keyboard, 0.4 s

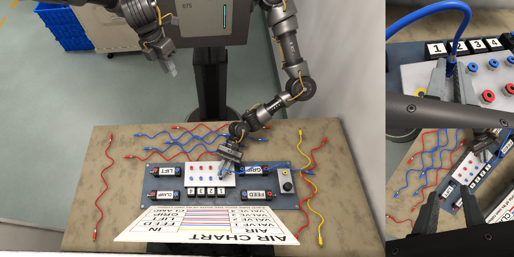R -138 549 536, 20 97 -12, 76 -23 -61, 30. L 23 969 313, -41 41 -82, -90 0 44, 12. Base. Camera 1048, -9 87 49, 99 11 0

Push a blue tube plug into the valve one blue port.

L> f4 z18
